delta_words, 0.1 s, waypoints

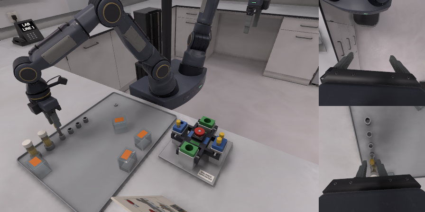R -412 475 512, 0 100 0, 83 0 -56, 29. L 410 245 877, 0 100 0, 63 0 78, 110. Base. Camera 1471, -2 62 78, 100 2 0

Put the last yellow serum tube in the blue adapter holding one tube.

R down 12 near 1 tipaway 0 L right 1 tipaway 0 B500500500
